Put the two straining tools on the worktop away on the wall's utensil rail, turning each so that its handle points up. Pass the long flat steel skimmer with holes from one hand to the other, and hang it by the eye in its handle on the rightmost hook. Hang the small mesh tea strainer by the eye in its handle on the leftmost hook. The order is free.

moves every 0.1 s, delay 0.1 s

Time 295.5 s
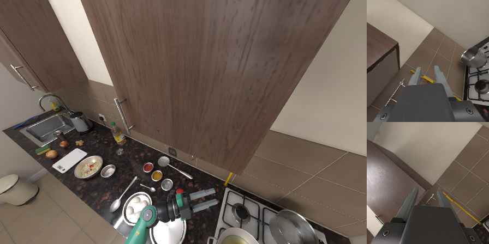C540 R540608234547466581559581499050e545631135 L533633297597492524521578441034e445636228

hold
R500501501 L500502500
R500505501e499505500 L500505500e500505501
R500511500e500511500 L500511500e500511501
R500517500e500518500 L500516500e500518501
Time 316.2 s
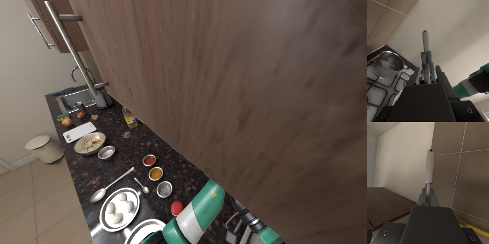C540 R575590234572443539544582537008e520643153 L563593240555512418455421458040e485600255

R483516482495506499500 L479495531500500500505
R489513480491510498500 L486496519
R496508480487513498500 L494499508
R500504481485515498500
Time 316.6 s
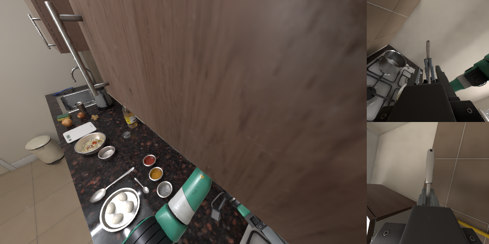C540 R571595228575445537549584524008e522641146 L557592249555512418455421458040e482598259

R501502483485515498500 L500500501
R501500485484515499500
R502499487483515499500
R502499489483514500500
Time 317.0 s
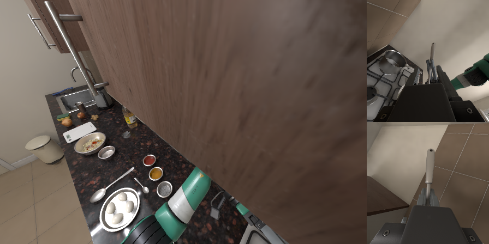C540 R571595222581451533553585497008e524641144 L557592249555512418455421458045e482597260

R502499492482513500500
R501500494482512501500
R501500496481512502500
R501502498481511502500
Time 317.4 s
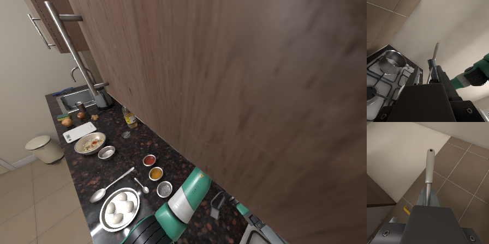C540 R572595219586459530550581470008e525641145 L557592249555512418455421458045e482597260

R501503501480510503500
R500504504480508503500
R499505508479507504500
R498505510479505504500
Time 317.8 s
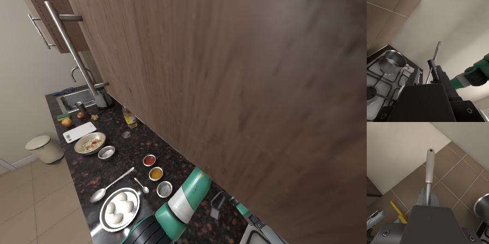C540 R572597220591469529542572445008e525642149 L557592249555512418455421458045e482597260

R496506513478504505500
R494508516478502505500
R492508521478501505500
R490508524479499505500
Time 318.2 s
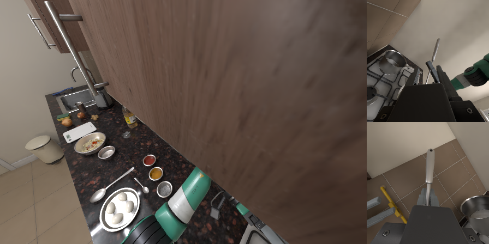C540 R570599226593483532536557426008e524643158 L557592249555512418455421458045e482597260

R487508527479497506500
R484508530479495506500
R481506533479494506500
R479505537480493505500
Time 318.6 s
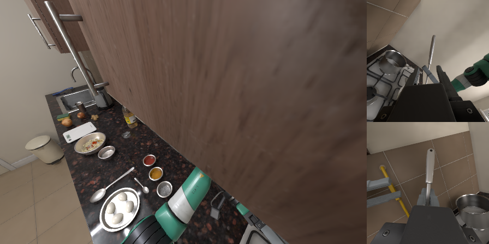C540 R564602236592499539536538415008e520643170 L557592249555512418455421458045e482597260

R476502540480491505500
R473500543481489505500
R469496545482487505500
R466492547483486504500
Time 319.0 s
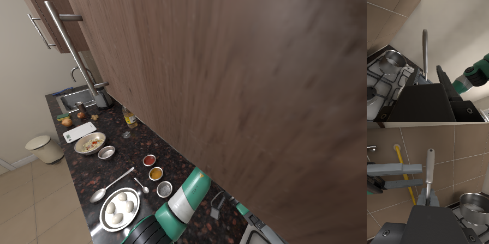C540 R555602251586515548545520413008e513639186 L557592249555512418455421458045e482597260

R463487548484485504500
R462482548485485504500
R461476547486484504500
R461472545488484503500 L500500501
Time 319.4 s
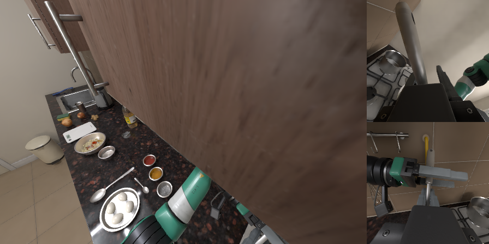C540 R542597268576530558559506420008e505629204 L557592249555512418455421458045e482597260

R464471539490485502500 L497503511500497498500
R468472535493484500500 L496510522499493495500
R507506494502503500500 L501499498500500500500
hold
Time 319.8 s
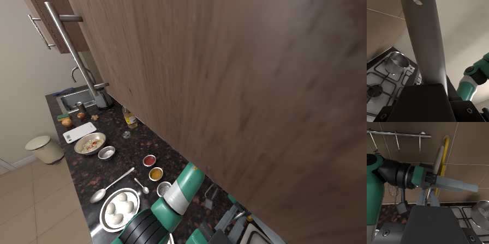C540 R535593275570538560565502424008e501622212 L555592256559513420455423455045e479596263

R513506488504505499500
hold
hold
R502502498500500498500 L502500498500500500515
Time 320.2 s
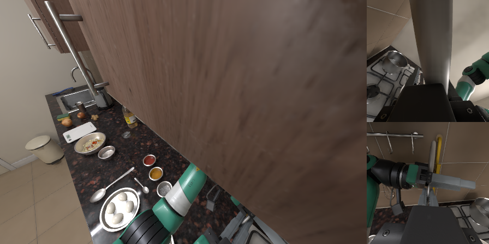C540 R538594272574535558560505420005e502624210 L555591253556512418455422457045e481596262

R502502498499501499500 L499500501
R505502494499502499500 L498500502
R507502491499504500500 L497499505
R510501487500507500500 L495498508
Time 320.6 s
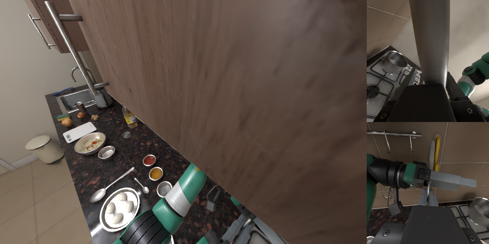C540 R539594270575535556558504419005e502625210 L555591253556512418455422457060e480595262

R512500484500510500500 L493498510
R514500480500511500500 L492498511
R516500478500512500500 L491498513
R516500476501513500500 L491498514
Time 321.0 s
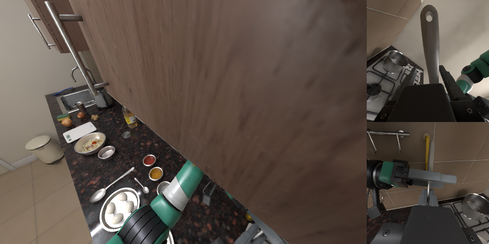C540 R544594264581535546548504412005e503625209 L552590257556512418455422457060e479593264

R515500476500514500500 L490498514
R513500479500512500500 L491498512
R510500483500510500500 L493498510
R507500488 L496499507
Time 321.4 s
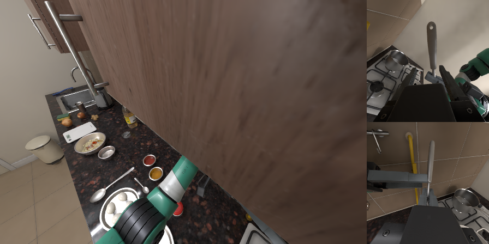C540 R549594256587535534535505406005e503625210 L549589262556512418455422457060e477589267

R504500493500504500500 L498500504
R502499497
hold
hold
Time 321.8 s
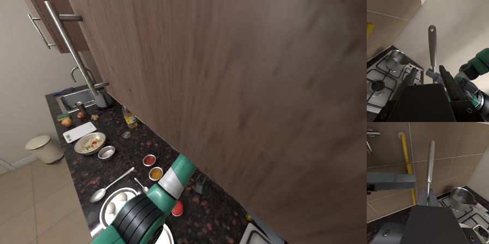C540 R550594254588535531531505405005e504625210 L548589263556512418455422457060e477588268

hold
R500500500
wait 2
R500498499506503500500 L500507510498495498500
R500496498512506499500 L499515521497490495500
R501494497516508499500 L498522531495485492500
R501494498518508499500 L498524534495484491460
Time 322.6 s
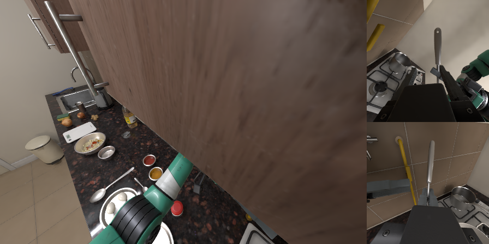C540 R550593253590531529526515405005e503626209 L548593269564507424455423455060e474593268

R501493500520507499500 L497526536495482491500
R501493502521506498500 L495528536496482492500
R501492504521504498500 L493530535497481492500
R501492507522503498500 L492530535497481492500
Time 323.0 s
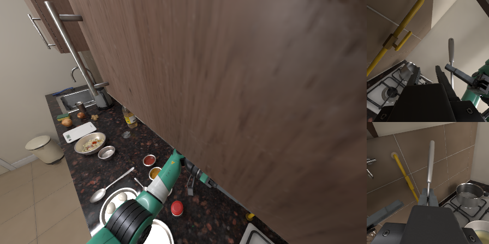C540 R551591254593522529519539410005e504627207 L546603282580495440457425450026e467601268

R500492510522501498500 L491530534498480492500
R499492514522499497500 L491530532499480492500
R498491517522496497500 L490530529501480492500
R497491520522494497500 L490530526502480492500
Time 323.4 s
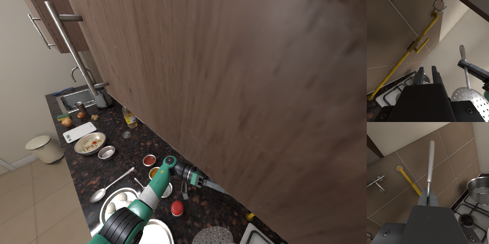C540 R550588258594511533520561424005e504629205 L543614293591486460463428441020e460611266

R496491523522492498500 L491529522504480492500
R494491526521491498500 L493526516505481492500
R492491528520490499500 L496521509508483491500
R490491529520489499500 L499515503509484490500
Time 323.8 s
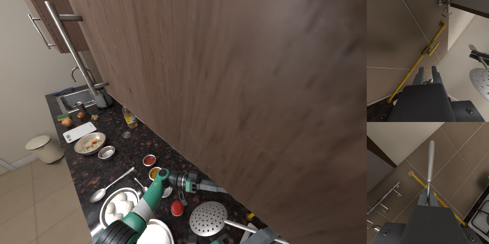C540 R548585267590499544528579445005e506630203 L540623299596478481471436429020e456619260

R488491530519488499500 L505507495512487489500
R487491531519487499500 L510499487513489489500
R484491532518486500500 L514490481514491488500
R482491533518485501500 L515483476514493487500
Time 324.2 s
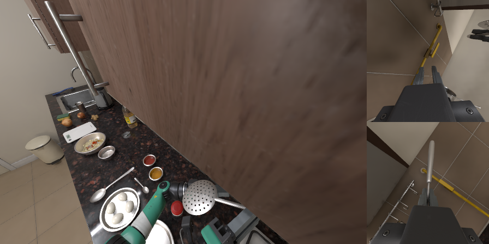C540 R544581278583486555535589470005e507631203 L543624296594467491475452416020e457625252

R479491533517484501500 L516478472515495486500
R478492533517484501500 L516474471515495486500
R476492533516484501500 L514471471514495485500
R474493532515484502500 L512470472513495485500
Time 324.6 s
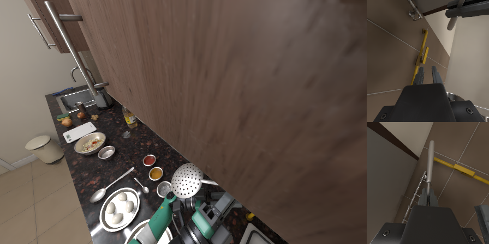C540 R536579290572475565536593496005e507630204 L549615286588453489474473407020e460628246

R472494532513483502500 L510472475512494486500
R471495530512483502500 L508474480511492487500
R473496529510484502500 L505478485509491488500
R476497527508485503500 L503482490507490490500
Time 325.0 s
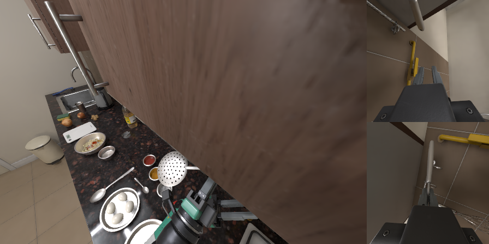C540 R526577301558466574532593518005e506629206 L552605278580441489480490403020e462629242

R487497526505489503500 L502487495504492492500
R497497524502492504500 L501492498502494495500
R503496518500496503500 L500495500501497497500
R503497512499497502500
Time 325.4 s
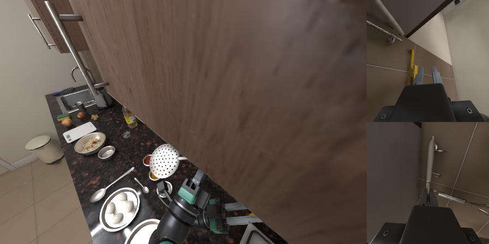C540 R523576310552465578525593525005e507626210 L552602277576435493488495401020e463630240

R501499505499499501500 L500499499501499499500
hold
R500500500
hold
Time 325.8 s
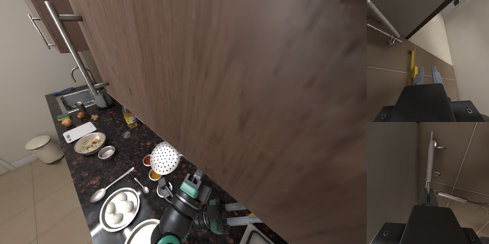C540 R523576311551466579524594524005e507625211 L552602276575435493488496401020e463630240

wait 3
L500500503505496501500
L500501505510492502500
L500501508514489503500
L500501509515489503500
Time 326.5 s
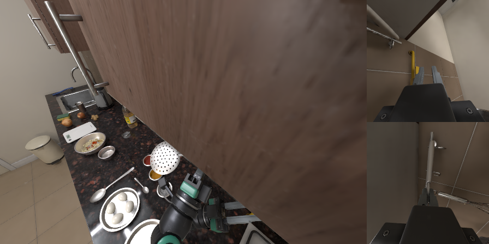C540 R523576311551466579524594524005e507625211 L552602278577437493496506400020e463630240

L500502510516488503500
L500502511517488503500
L500502511517488503500
L500502511518488504500
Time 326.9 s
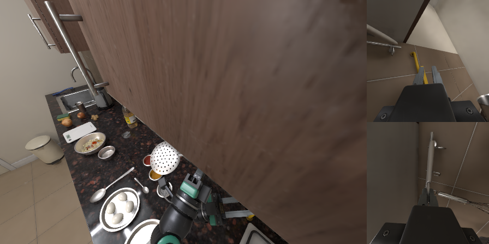C540 R523576311551466579524594524005e507625211 L552602282581441492510526404020e463629243

L499502512518488504500
L499502512518487504500
L499503513517487503500
L499503512517488503500
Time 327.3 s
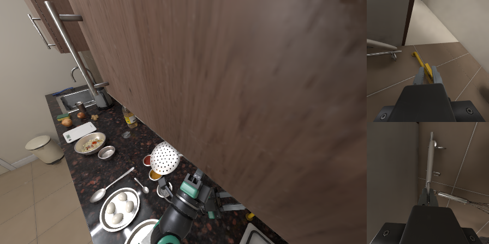C540 R523576311551466579524594524005e507625211 L552603286584447492522548415020e462628245

L498503513518488504500
L498503514518489504500
L498504514518489504500
L498504514518489504500
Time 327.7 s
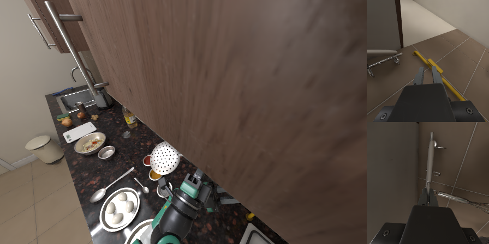C540 R523576311551466579524594524005e507625211 L551604291588453493531566432020e461627247

L497503514518489504500
L497503514518489504500
L496503515518489504500
L496504516519489505500
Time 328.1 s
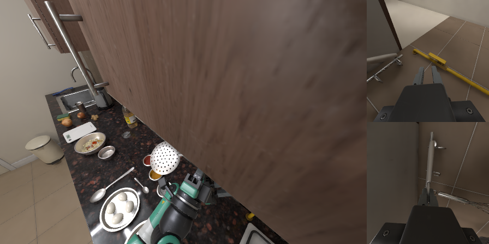C540 R523576311551466579524594524005e507625211 L550606296591458496535581453020e460626249

L496504516519489505500
L495504516519489505500
L495503516518490505500
L494503516518490505500
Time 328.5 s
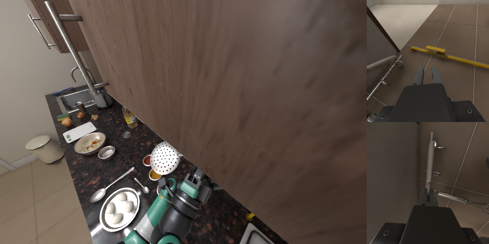C540 R523576311551466579524594524005e507625211 L549607301594465499534591478020e458625251

L494503517518490505500
L494504517519490505500
L494504517519491506500
L493504517518491506500
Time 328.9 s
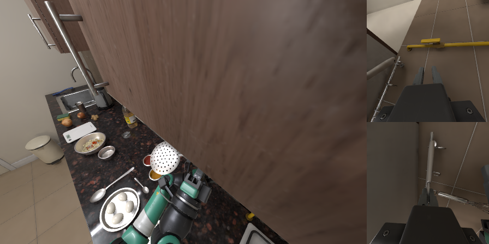C540 R523576311551466579524594524005e507625211 L546608307596471503529596504020e457624254

L493504517518491506500
L492504516517491505500
L493503515515493505500
L494502512512494504500
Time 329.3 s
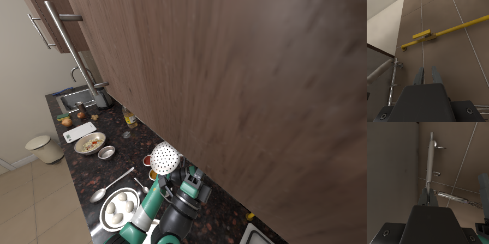C540 R523576311551466579524594524005e507625211 L544610313597476507521594527020e456624255

L496502509509496503500
L497501505505497502500
hold
L500500501
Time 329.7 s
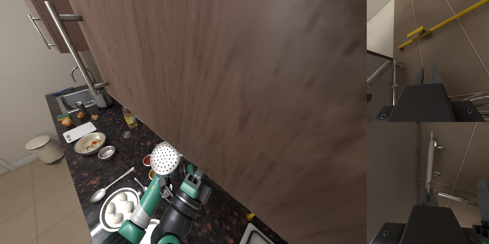C540 R523576311551466579524594524005e507625211 L542610316597479509517592535020e455623256

L500500501501500500500
hold
hold
hold
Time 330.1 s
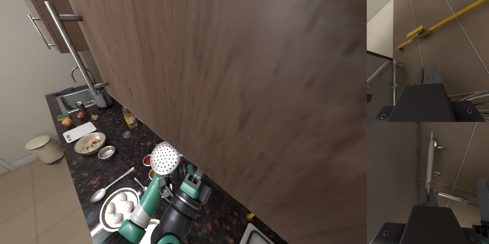C540 R523576311551466579524594524005e507625211 L542610316597479509517592536020e455623256

hold
R500498501497500504500
R500496501493501507500
R499494502491501510500
R498494502490501510500
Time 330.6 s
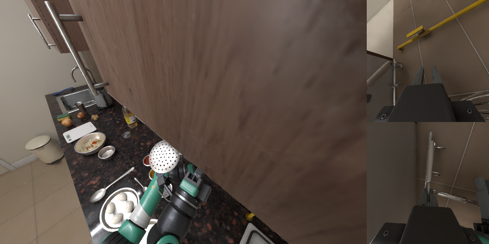C540 R523574311554475580518597518005e505623213 L542610316597479509517592536020e455623256

R498495502490501510500
R498496501490501509500
R498499501493500507500
R499502501495500505500
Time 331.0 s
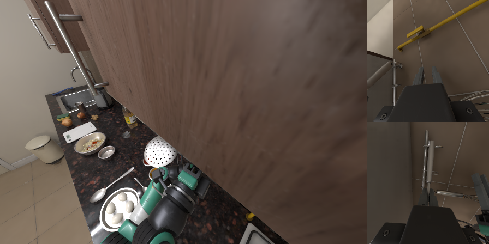C540 R523573312556490582507600507005e502618217 L542610316597479509517592536020e455623256

R500505500498500502500
R500504500
R500505500
R501504500
